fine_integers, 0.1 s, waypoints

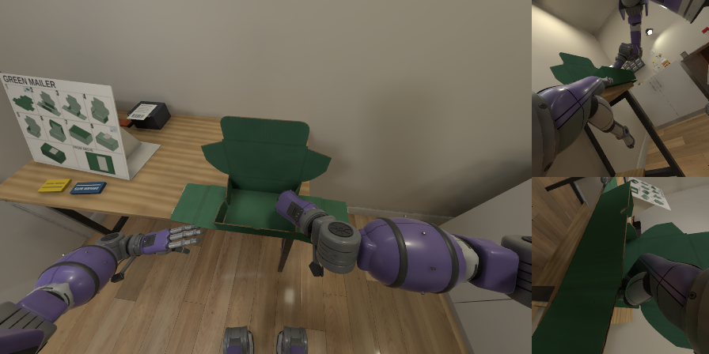R 427 -82 842, 66 -26 -71, 46 88 10, 0, tips 11 47 121, 16 57 127, 7 45 63, -10 43 56. L 335 241 714, 10 -76 -64, -8 64 -76, 96, tips 15 -2 124, 26 -141 101, 4 -151 105, -17 -142 101. Base. Head 0 52. Camera 161 0 1307, 62 0 -79, 0 -100 0
42699,-8234,84245,6119,22776,-1164,0,1109,4679,12150,1569,5726,12674,666,4493,6298,-988,4291,5585,33466,24148,71372,-1855,27908,-12966,9600,1454,-174,12398,2587,-14061,10062,432,-15085,10465,-1664,-14186,10080,0,0,0,-8,9079

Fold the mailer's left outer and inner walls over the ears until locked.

42596,-8292,83938,6062,22898,-1262,0,1891,7950,10138,2669,826,9473,665,4494,6287,-986,4295,5578,33466,24148,73372,-1862,27908,-12977,9599,1464,-195,12403,2613,-14350,9675,434,-15059,10484,-1902,-14582,9631,8,61,0,-2,9069
